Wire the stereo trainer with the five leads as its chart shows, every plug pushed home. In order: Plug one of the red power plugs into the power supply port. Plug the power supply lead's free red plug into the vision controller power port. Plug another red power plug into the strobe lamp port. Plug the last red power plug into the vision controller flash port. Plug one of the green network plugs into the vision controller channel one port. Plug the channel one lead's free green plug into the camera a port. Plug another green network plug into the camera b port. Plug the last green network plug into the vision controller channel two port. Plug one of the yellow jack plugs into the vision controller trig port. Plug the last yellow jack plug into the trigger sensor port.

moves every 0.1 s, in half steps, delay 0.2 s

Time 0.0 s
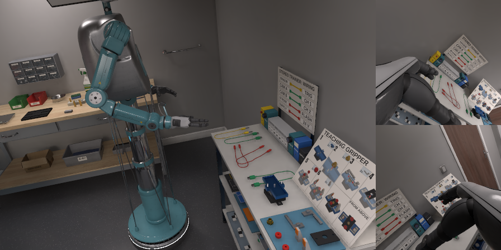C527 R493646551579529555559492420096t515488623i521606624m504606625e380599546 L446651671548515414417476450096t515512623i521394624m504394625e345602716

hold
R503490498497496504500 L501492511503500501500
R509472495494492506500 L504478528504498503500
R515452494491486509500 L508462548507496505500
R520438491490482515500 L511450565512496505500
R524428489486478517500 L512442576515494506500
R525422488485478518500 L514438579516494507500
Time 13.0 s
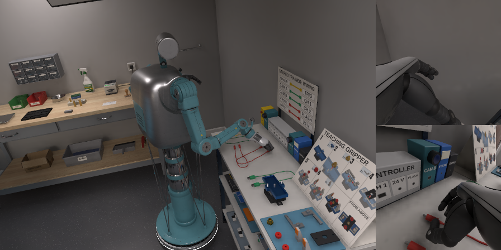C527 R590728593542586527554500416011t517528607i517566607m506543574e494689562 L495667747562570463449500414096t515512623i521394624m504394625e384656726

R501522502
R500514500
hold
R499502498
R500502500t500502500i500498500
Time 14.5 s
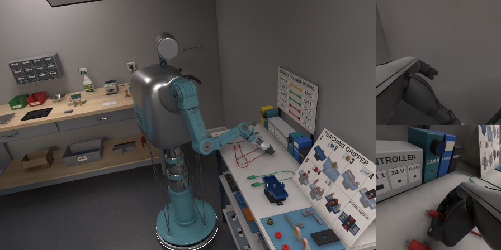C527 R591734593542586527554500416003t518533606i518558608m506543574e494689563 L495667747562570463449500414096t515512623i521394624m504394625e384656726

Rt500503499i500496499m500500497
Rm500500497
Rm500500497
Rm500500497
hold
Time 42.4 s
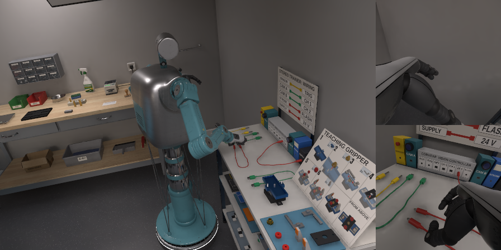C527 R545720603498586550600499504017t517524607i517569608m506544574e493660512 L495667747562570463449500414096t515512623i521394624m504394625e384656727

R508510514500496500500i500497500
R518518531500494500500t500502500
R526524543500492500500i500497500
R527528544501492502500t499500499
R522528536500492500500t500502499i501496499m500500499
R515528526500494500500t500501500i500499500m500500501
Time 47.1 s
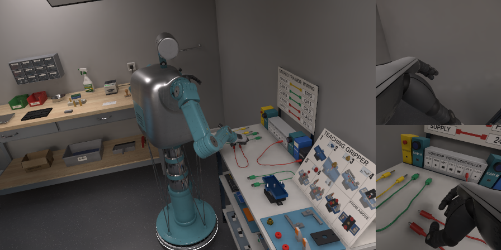C527 R548722606494586550599500512018t516524607i517569608m507544574e499662515 L495667747562570463449500414096t515512623i521394624m504394625e384656727

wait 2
R500500500
hold
R504506507t500501500
R510514522500504500500t500503499i500497499
R516522537500508500500t500501500i500498500
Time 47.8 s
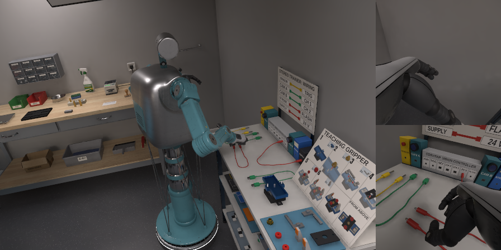C527 R546720602494586550599500512016t517525607i517569608m507544574e498657511 L495667747562570463449500414096t515512623i521394624m504394625e384656726

R521526546500508500500t500502499i500497499
R520528544500506500500t501506498i501494498m500500498
R514528533500506500500t500500499i500499500m499500500
R506528519t500503499i500496499m500500499
R502528508t500498501i500502501m500500502
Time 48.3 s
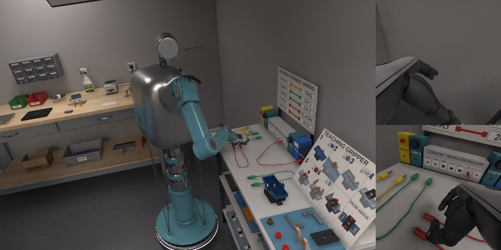C527 R551727612496586551600500507009t517530605i518564606m507544573e497670523 L495667747562570463449500414096t515512623i521394624m504394625e384656727

R501526502i500502501
R500522500
R500518500
R497518499t499504501i500495501
Ri500495500
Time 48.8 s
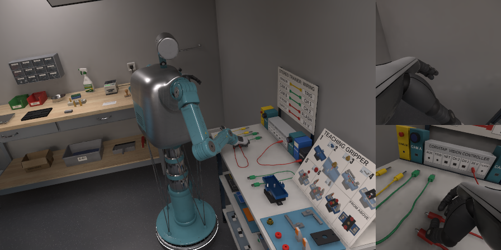C527 R552732614497586551600500506011t519529606i518566607m507544574e496673525 L495667747562570463449500414096t515512623i521394624m504394625e384656726

Rt497505501i500495500
Ri501495500
Rt497503500i501495500
Ri501495500
hold
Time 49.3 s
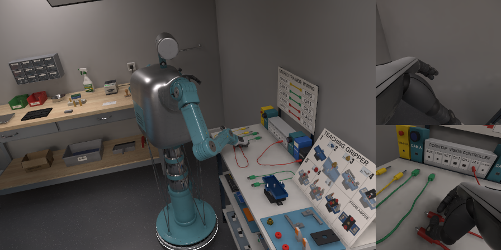C527 R552732614496586551600501506004t520533606i518560608m507544575e497672525 L495667747562570463449500414096t515512623i521394624m504394625e384656726

Rt498500499i500496498m500500499
Rt498505497i501493495m500500497
Rt499508495i502490493
Rm500500497
Rt499510496i502488494m500500497
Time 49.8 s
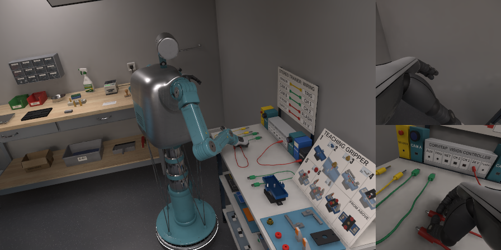C527 R552732614496586551600501506001t520534606i518558608m507544573e497673525 L495667747562570463449500414096t515512623i521394624m504394625e384656726

Rm500500497
Rm500500497
hold
Rm500500497
Rt499509495i502490494
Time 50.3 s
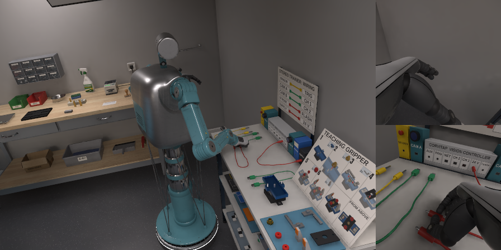C527 R552732614497586551600500506001t520534606i518557608m507544568e496673525 L495667747562570463449500414096t515512623i521394624m504394625e384656726

Rt499504498i501495498m500500499
Rt500499500i500501500m500500502
hold
Rt500498500i500502500
Rt499496501i499503500
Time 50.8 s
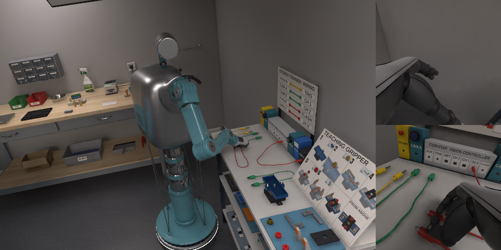C527 R552733614497586551600500506001t521534606i518557608m507544567e496673525 L495667747562570463449500414096t515512623i521394624m504394625e384656726

Rt499494501i499504500
Rt497487502i499510500m500500502
Rt495485502i499509499m500499503
Rt494488501m500500505
Rt497499500
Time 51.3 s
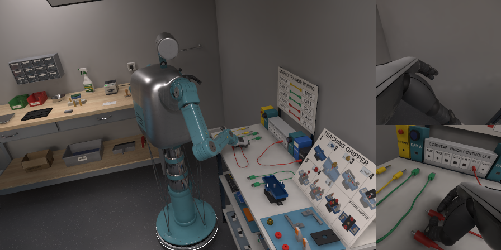C527 R552733614496586550600501506012t520527606i518564608m507544569e497673525 L495667747562570463449500414096t515512623i521394624m504394625e384656726

R499490498m499500503
R499474498t499504500e508488489
R496462493t500503499i501496499m499500500e509480479
R490460483t501507498i501492498m500500497e504474470
R482464469t501500500i500500501m501500500e495466462
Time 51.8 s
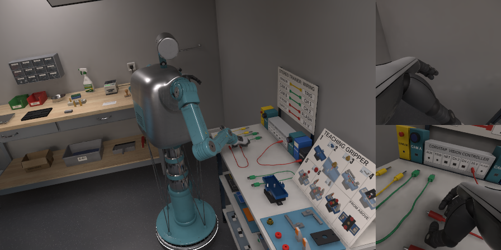C527 R552730614497586550600500506018t516523607i517569607m506543574e496672525 L495667747562570463449500414096t515512623i521394624m504394625e384656727

R478468457t500500501i499503501m500500501e489458456
R478474457t500498501m500500502e488456458
R480480465e490462466
R487488477e494474478
hold
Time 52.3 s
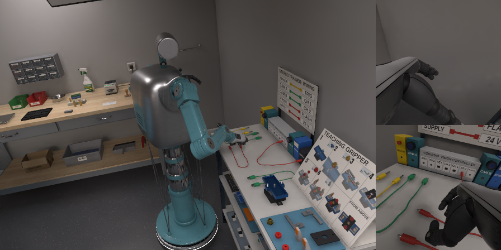C527 R547721605497586550600500506016t517525607i517569608m506543574e495663515 L495667747562570463449500414096t515512623i521394624m504394625e384656726

hold
hold
hold
R508510514500502500500t500503500i500497500
R518518531500506500500t500503499i500497499
R523524542500506500500t500502500i500498500
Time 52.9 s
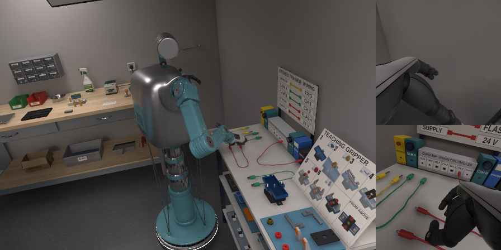C527 R546720603497586550600500506016t517525607i517569608m506543574e494660512 L495667747562570463449500414096t515512623i521394624m504394625e384656726

R527526544500506500500t500502499i500498499
R522528536500506500500t501505498i501494498m500500497
R515528526500504500500t500499500i500499500m500500501
R508530514t501503499i501496499m500500499
R503530505t500498501i500502501m500500502
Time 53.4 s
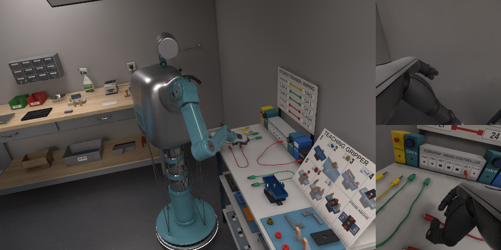C527 R552727612500586551600500500010t517529606i518565607m506543573e495671523 L495667747562570463449500414096t515512623i521394624m504394625e384656727

R500524500t500499501
R500518500
hold
hold
Rt500502500i500498500
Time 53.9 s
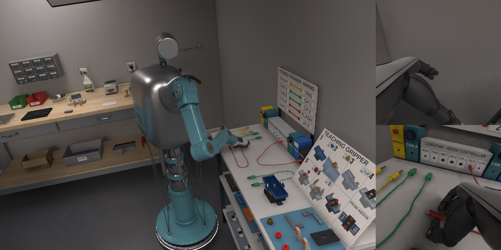C527 R552733614500586551600500500010t518529606i518565607m506543574e494675527 L495667747562570463449500414096t515512623i521394624m504394625e384656727

Rt500505500i500496500
hold
R500502500i500496500
Ri501496500
Rt500501500i501496500
Rt499502500i500496500
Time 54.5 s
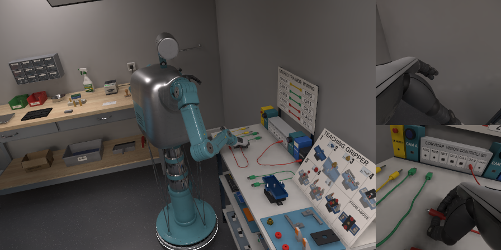C527 R553734614500586551600500500004t518533606i518561607m506543574e494675527 L495667747562570463449500414096t515512623i521394624m504394625e384656726

Rt500499500i500499500
Rt500504498i500496498m500500498
Rt501508495i502493495m500500497
Rt501509495i502492495m500500497
Rt500508497i501492497m500500497
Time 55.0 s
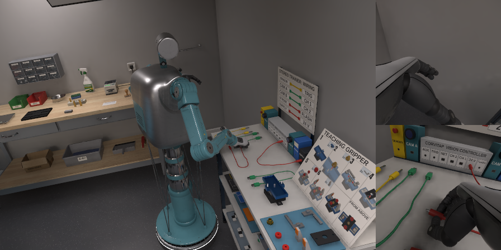C527 R553734614500586551600500500002t518534606i518558607m506543573e494675527 L495667747562570463449500414096t515512623i521394624m504394625e384656726

Rt500504499i500495499m500500497
Rt500503500i500496499m500500497
Rt501503499i501496498m500500497
Rt501505498i501495498m500500497
R500488500t501510495i502491495m500500497
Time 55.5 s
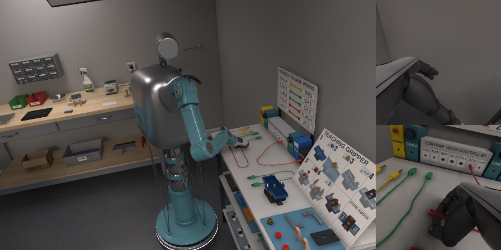C527 R553734614500586551600500500001t518535606i519557607m506543568e494675527 L495667747562570463449500414096t515512623i521394624m504394625e384656726

R500466500t501512493i502488493m500500497e514488488
R507456492500506500500t501508496i501492496e515484485
R519462480499516503500m500501498
R528474468500526504500
R537488459500532504500
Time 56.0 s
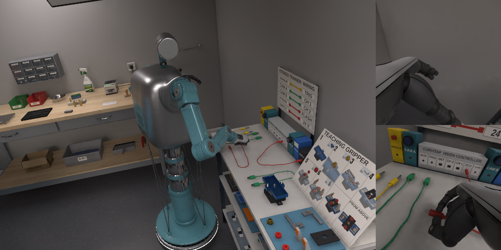C527 R554727613501586550600500496000t517535606i519557607m506543564e495673525 L495667747562570463449500414096t515512623i521394624m504394625e384656727

R543496453500536504500
R544498452500538504500
R543498453500538504500
R544498452500538504500m500501499e501510513
R545498454500538504500e507510517
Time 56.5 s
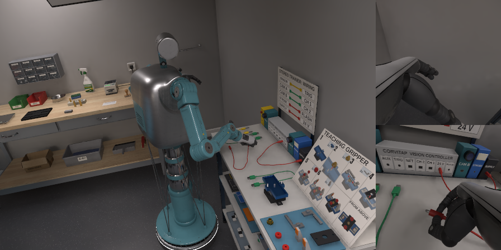C527 R564724601513586549594505466001t518535606i519557607m506544563e493674526 L495667747562570463449500414096t515512623i521394624m504394625e384656726

R545498454500538504500e507512521
R544498452500540504500e508514523
R543498453500538504500
R544498455498538505500
R545498454498538505500
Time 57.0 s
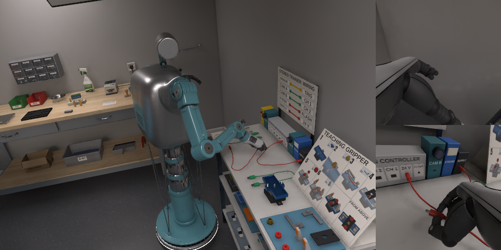C527 R576724588525587543576509436001t518535606i519557607m506545562e494677530 L495667747562570463449500414096t515512623i521394624m504394625e384656726

R545496454500538504500t502509496i502491495
R545498454500538504500t502508496i502492495
R545498454500538504500e534506529
R545496454498538505500
R545496454498538505500
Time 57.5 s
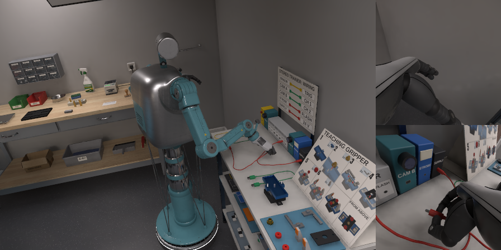C527 R588723576534588533549513414001t518535606i519557607m506545562e499680538 L495667747562570463449500414096t515512623i521394624m504394625e384656726

R544498455500538504500t502509496i501491495
R542500460500534504500i501492495
R542502469500528504500i501491495
R542506481499518503500t502511494i502489494
R540512494i501490494
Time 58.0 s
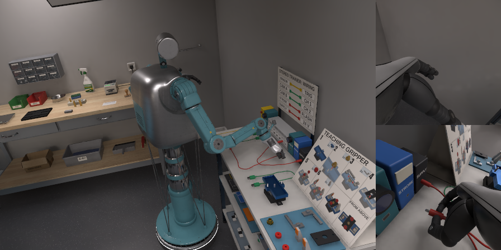C527 R601723563539590520516515402001t518535606i519557607m506545562e512680548 L495667747562570463449500414096t515512623i521394624m504394625e384656727

R529510502t501509496i500491495
R513506502t501509495i498491494
Rt501508496i502492495
R500500500
hold
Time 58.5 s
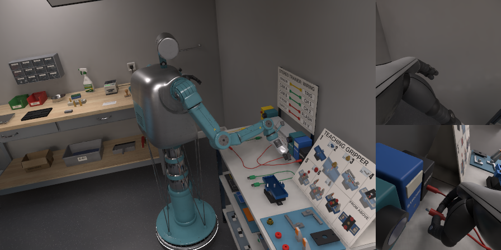C527 R607725562539590518513515402001t518535606i519557607m506545562e517679552 L495667747562570463449500414096t515512623i521394624m504394625e384656727

R503500501
R511500503500500504500
R521498504499500510500
R524498505499500510500
R521498504500498509500
